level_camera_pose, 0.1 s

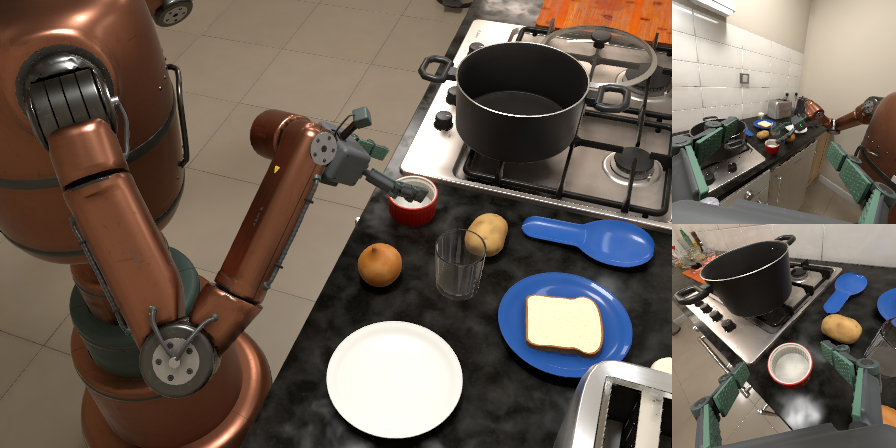R 62 830 928, 69 63 35, 47 -2 -88, 119. L -111 580 1337, 35 8 -93, -93 15 -34, 138. Camera 930, -4 71 70, 100 6 0
R515708482569563535547498412119 L472645584535508407407515466138

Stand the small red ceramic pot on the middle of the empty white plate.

R516712483568564536547500412114
